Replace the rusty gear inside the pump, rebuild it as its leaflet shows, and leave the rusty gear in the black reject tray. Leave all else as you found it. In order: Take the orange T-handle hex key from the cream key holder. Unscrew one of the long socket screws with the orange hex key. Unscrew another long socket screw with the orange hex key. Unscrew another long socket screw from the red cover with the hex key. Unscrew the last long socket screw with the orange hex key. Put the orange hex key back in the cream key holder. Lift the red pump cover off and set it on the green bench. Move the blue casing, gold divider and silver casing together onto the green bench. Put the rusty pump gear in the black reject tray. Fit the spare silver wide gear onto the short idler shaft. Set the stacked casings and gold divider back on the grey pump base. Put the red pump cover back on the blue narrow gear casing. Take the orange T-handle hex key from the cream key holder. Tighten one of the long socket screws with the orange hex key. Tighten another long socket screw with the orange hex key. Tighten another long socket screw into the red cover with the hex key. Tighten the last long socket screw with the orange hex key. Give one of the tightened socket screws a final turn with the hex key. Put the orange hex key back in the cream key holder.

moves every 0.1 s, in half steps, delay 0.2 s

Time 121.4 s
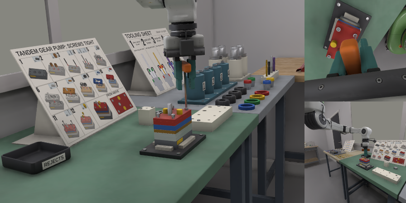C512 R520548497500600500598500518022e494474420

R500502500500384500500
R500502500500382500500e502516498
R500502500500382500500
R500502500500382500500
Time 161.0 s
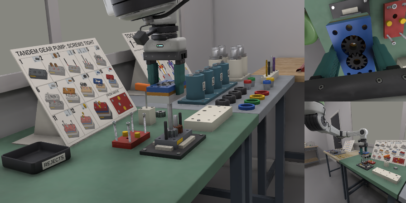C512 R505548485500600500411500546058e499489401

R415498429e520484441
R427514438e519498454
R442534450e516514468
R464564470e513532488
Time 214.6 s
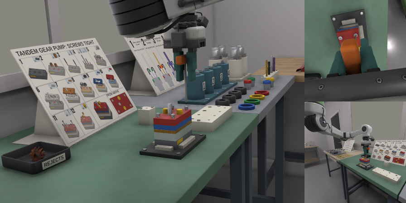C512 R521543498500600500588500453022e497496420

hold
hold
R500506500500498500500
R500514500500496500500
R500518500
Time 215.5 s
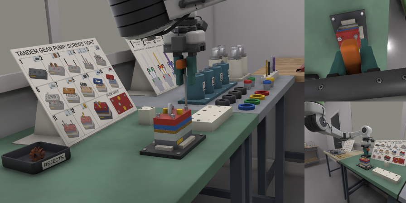C512 R520546498500600500589500455022e497497419

R502500498500560500500
R504500498500588500500e494476499
R504502498500608500500
R504502496498618500500e494474499
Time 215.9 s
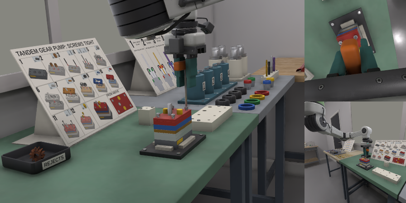C512 R521547498500600500572500431022e497497419

R502502496500620500500
R500502496500620500500e496474496
R500500496500620500500
R498502496498620500500
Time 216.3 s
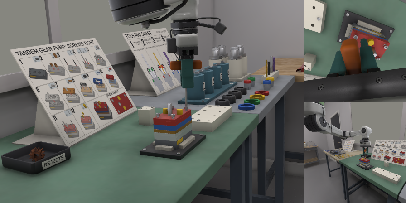C512 R521547497500600500494500400022e496491418

R498502496500620500500e498480498
R498500496500618500500
R496502498500618500500e498480500
R496502498500620500500
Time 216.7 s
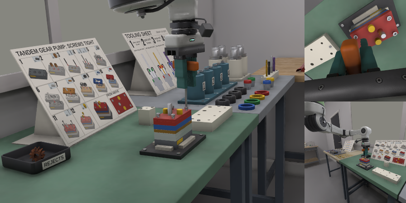C512 R521547496500600500419500442022e495486418

R496502500500620500500e498482502
R496500500500620500500
R496500502500620500500e498484504
R496500502500618500500
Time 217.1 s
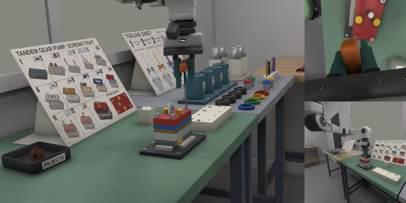C512 R520547496500600500403500526022e495482417

R496500504500618500500e499486506
R498502504500620500500
R498502504502620500500e498484502
R500500504502620500500
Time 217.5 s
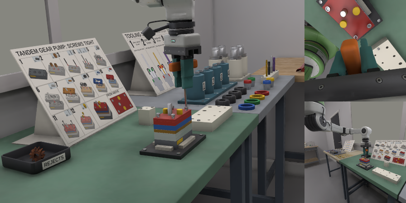C512 R519547496500600499459501591022e494479418

R501500506500620500500
R503500506500620500500e499488510
R504500504500618500500
R504500504502618500500
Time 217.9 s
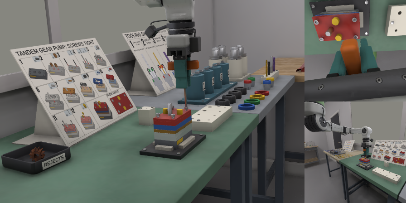C512 R519547498500600499545501589022e494477420

R504500502500616500500e501496506
R504500502500600500500
R504500502500578500500e498490502
R502500500500544498500
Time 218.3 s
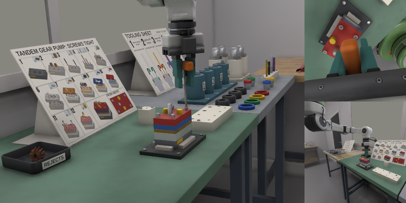C512 R520547498500600500599500517022e494475421

hold
hold
R500500500500500500500
hold
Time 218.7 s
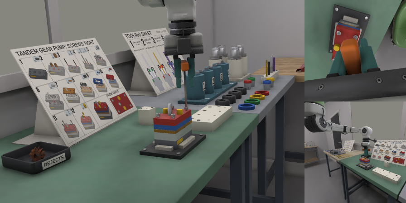C512 R520547498500600500600500497022e494474421

R500500500500498500500
R500496500500490500500
R500490500500478500500
R500486500500458500500
R498488500500438502500
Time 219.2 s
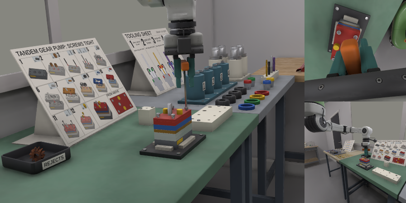C512 R520546498500600500600500502022e494474421

R496490498500412502500e500494496
R496490498500394500500e500492496
R498494496500386500500e499498492
R498498496500384500500
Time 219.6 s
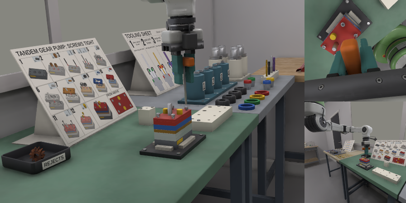C512 R519544498500600500585500553022e494473421

R500498496500382500500e499504494
R500500496500382500500
R499500494500382500500
R502498496500382500500e502508498
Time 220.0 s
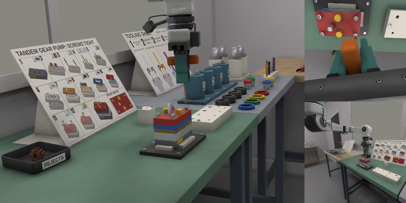C512 R519544497500600500514500599022e494474419

R504500496500384500500
R504500498500384502500e500504498
R504500498500382500500
R504496498500382500500e500502498
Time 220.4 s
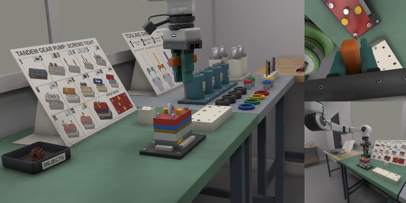C512 R519544496500600500426500567022e494476418

R506498497500384500500
R506500499500384500500e500508500
R506500501500382498500
R504500502500382500500e500510504
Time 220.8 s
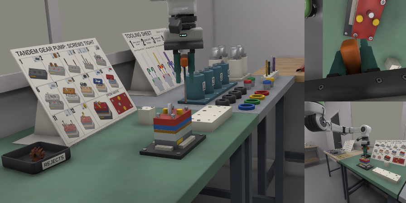C512 R520544496500600500401500487022e494478418

R502500504500382500500
R502498504500384500500e500510504
R502498504500384500500
R502500504500382500500e500510502
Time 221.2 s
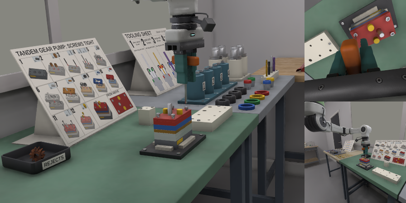C512 R521544496500600500438500422022e494480418

R503500506500382500500
R501500506500386500500
R500500504500402500500e500510502
R498498502500424500500
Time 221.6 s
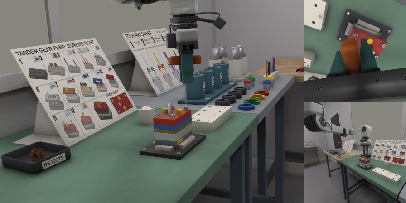C512 R521544497500600500519500402022e495483419

R498498500500456500500
hold
hold
hold
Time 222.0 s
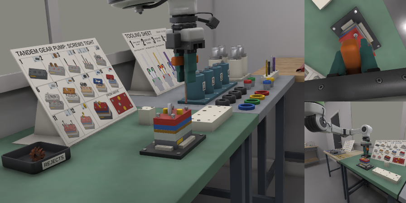C512 R521544498500600500561499421022e495485420

R502510500
R502518500
R500516500
R500510500500504502500
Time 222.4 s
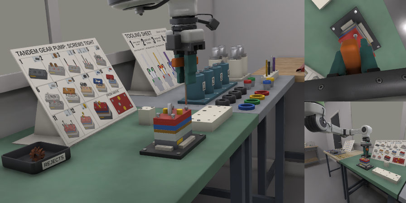C512 R521546498500600500561499421022e495486419

R502506500500528500500
R502502498500560500500
R502502496500590500500e497482494
R502502496500610500500
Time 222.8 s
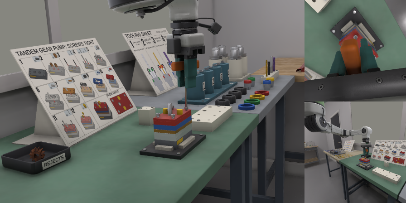C512 R521547498500600500549500413022e495486419

R500502496500618500500
R500502496500620500500e498480496
R498502496500622500500
R498502496498622500500
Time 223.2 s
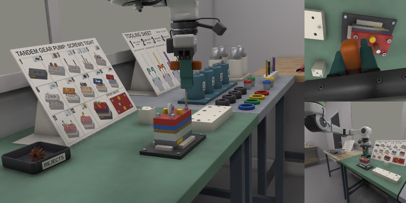C512 R521547496500600500461500408022e495482418

R498502496500620500500e500484500
R496502498500620502500
R496502498500620502500
R496502500500620500500e498484500
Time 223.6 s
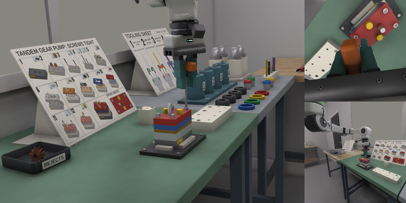C512 R520547496500600500408500462022e494480418

R496502500500620500500
R496502502500620500500
R496502504500620500500e501490506
R496502504500620500500
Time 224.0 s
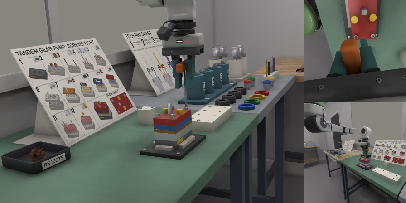C512 R519547496500600500412500548022e494477418

R498502504500620502500e498486504
R500502504500620500500
R500502504500620500500e498492504
R500502504500620500500
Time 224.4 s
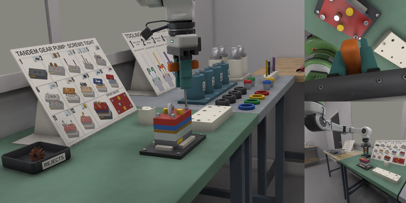C512 R519547497500600500482500598022e494474419

R502502504500620500500e499494506
R502502504500620500500
R504502504500620500500e499496506
R504502502500616500500
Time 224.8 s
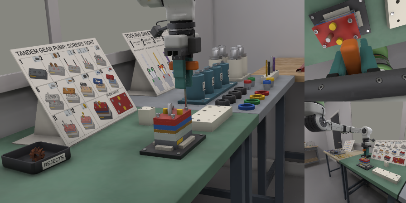C512 R519547498500600500573500568022e494473421

R504502502500600500500
R504500500500576500500e500494504
R502496500500534500500
R500490500500494500500
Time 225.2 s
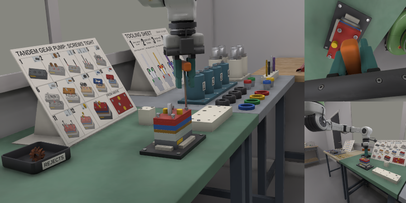C512 R520547498500600500600500508022e494472421

R498486500500460498500
R498486500500436500500e500490496
R498490498500412500500e502490498
R498490498500394500500e500494498
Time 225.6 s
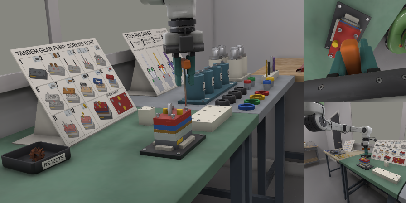C512 R520545498500600500598500519022e494471421

R496492498500386500500e499500494
R498496498500384500500e499498494
R499504494500382500500
R499498494500382500500
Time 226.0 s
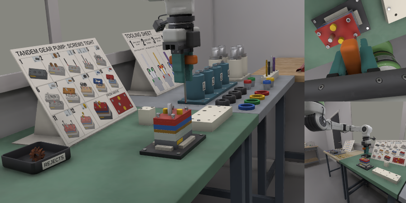C512 R519544498500600500548500588022e494470420

R500498496500384500500e500502498
R502500496498384500500
R502500496500382500500e500500500
R504500496500382500500
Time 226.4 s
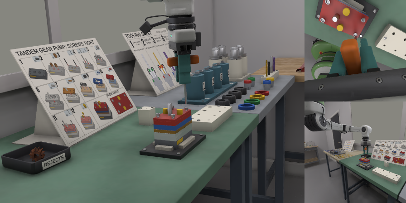C512 R519544497500600500464500593022e494471419

R504498496500382500500e500502498
R504498498500382500500
R504498500500384500500e500504502
R506500501500384500500
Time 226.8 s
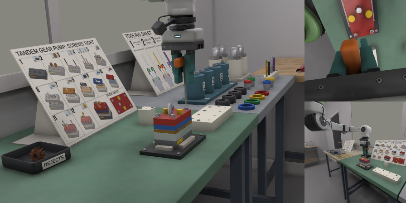C512 R519544496500600500409500542022e494472418

R506500501500382500500e498502504
R504498502500382500500
R504498502500384500500e501502506
R504500504500384500500
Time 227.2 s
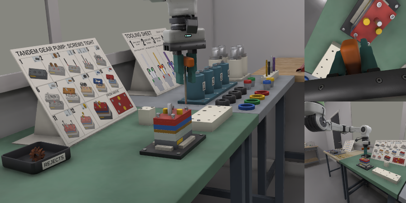C512 R520544496500600500410500457022e494473419

R502500504500382500500
R500498504500382500500e500510504
R500500504500382500500e500506504
R500500504500386500500
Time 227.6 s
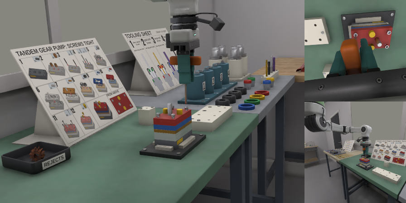C512 R521544497500600500474500403022e494475419

R500500504502402500500e500504500
R500498502502424500500
R500498500500456500500
hold
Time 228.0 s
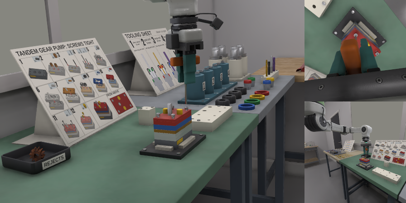C512 R521544498500600500549500413022e494476420

hold
hold
R500508500
R500518500
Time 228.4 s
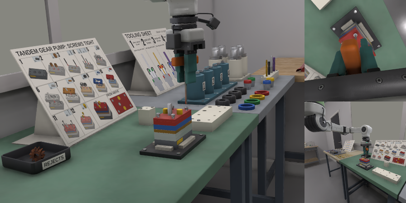C512 R521544498500600500560500420022e494476420

R500518500
R500510500500504500500
R502504500500528500500
R502502498500558500500e500492502
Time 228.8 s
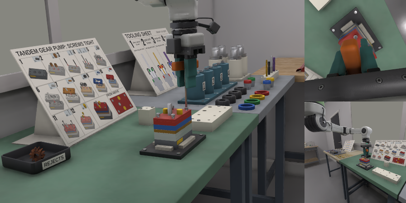C512 R521547498500600500558500419022e494479420

R502502496500590500500
R502502496500610500500e500488500
R500502496500618500500
R500502496500620500500e500486500
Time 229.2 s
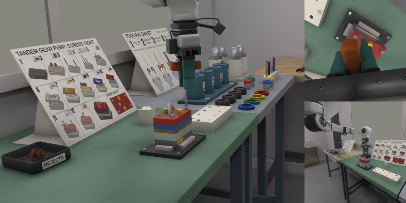C512 R521547497500600500502500400022e494477420

R498502496500620500500
R498502496500620502500
R498502496500620502500e500490498
R496502498500620500500
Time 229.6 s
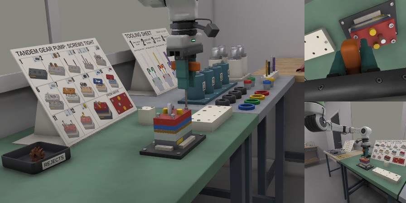C512 R521547496500600500431500427022e494475419

R496502500498620500500e498492502
R496502500500620500500e500492502
R496502500500620500500
R496502502500620500500e500494500
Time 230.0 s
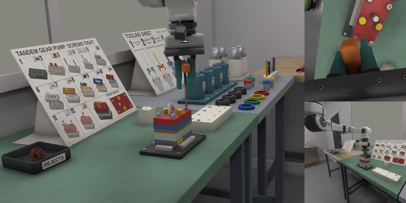C512 R520547496500600500400500507022e494473419

R496502502500620500500
R498502504500620500500e499494506
R498502504500620500500
R500502504500620500500e501492506
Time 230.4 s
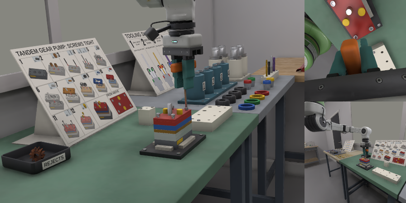C512 R519547496500600500443500582022e494472419

R500502504500620500500
R502502504500620500500e499496506
R502502504500618500500
R502502504500618500500e501494506
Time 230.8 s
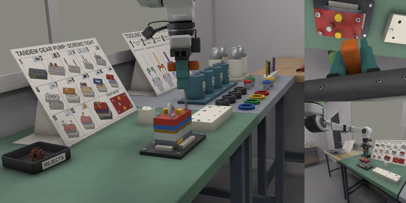C512 R519547497500600500528500596022e494471421

R504502504500620500500
R504502504500618500500e501498508
R504502502500600500500
R504500500500576500500
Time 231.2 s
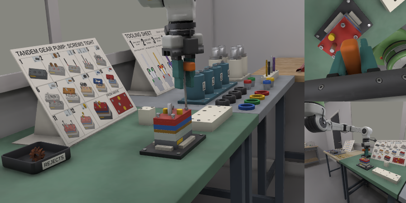C512 R519547498500600500592500540022e494470422

R502496500500534500500
R500490500500494500500e500490500
R498486500500460498500e500490498
R498486500500436500500e500490496
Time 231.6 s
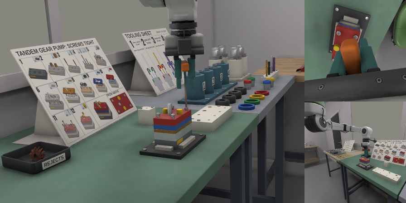C512 R520547498499600500600501499022e494469422

R498490498500412500500e502494498
R498490498500394500500e502494498
R496492496500384500500e502496498
R498496496500382500500e499498494
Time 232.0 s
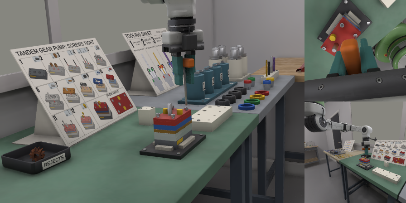C512 R519545498500600500587500550022e494467422

R500500496500384500500
R500500496500384502500e500500496
R500500496500382502500
R502498496500382500500e499496494
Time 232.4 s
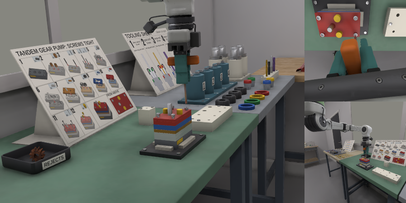C512 R519544497500600500518500598022e494467421

R502500496500384500500
R504500496500384500500e500496496
R504500498500382500500
R504498498500382500500e500496496
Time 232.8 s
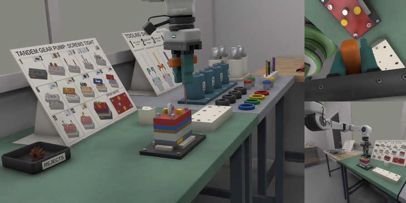C512 R519544496500600500429500570022e494467420

R506500499500382500500
R506498499500382500500e500500498
R504498502500384500500
R504498502500384500500e500500504
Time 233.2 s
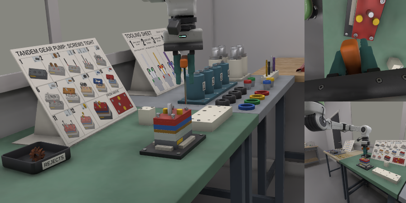C512 R520544496500600500400500501022e494467420

R504500504500382500500
R504500504500382500500e498500502
R502500504500382500500
R502500504500384500500e501498506
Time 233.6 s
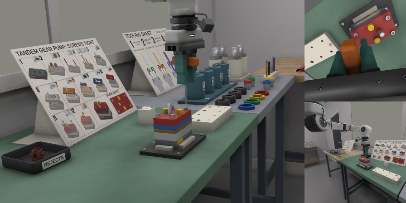C512 R521544496500600500435500424022e494468420

R502500504500384500500
R500496504500386500500
R498498504500402500500e500498504
R498500502500424502500
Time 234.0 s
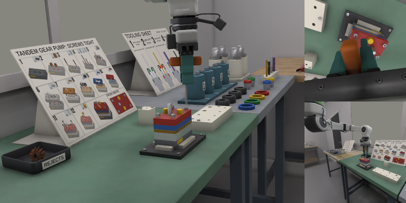C512 R521544497500600500526500403022e494469421

R500498502500456502500
hold
R500500500
hold
